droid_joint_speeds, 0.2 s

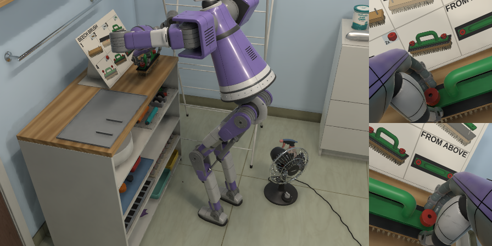R joints 53 31 -29 111 32 -80 33, 529 -127 68, -3 16 -99, 99 14 -1, 35, tips 14 22 124, 24 72 125, 7 72 125, -10 40 63. L joints 108 27 -106 116 37 -86 125, 486 28 69, 7 -16 -98, -92 -40 0, 34, tips 15 -23 124, 23 -72 125, 6 -72 125, -10 -40 62. Torso joints 425. Base. Camera -819 1501 1081, 47 -66 -59, -83 -56 -3

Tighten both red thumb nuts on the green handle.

[0.45, 0.25, -0.14, -0.71, 1.69, 0.35, -2.15, 0.63, 0.000, 0.000, 0.000, 0.000, 0.000, 0.000, 0.000, 0.000, 0.000, 0.000, 0.003, 0.009, -0.28, -0.62, 0.38, -0.62, 0.50, -1.23, 1.34, 0.63, 0.000, 0.000, 0.000, 0.000, 0.000, 0.000, 0.000, 0.000, 0.000, 0.000, 0.000, 0.009, -0.006, 0.000, 0.000, 0.00]
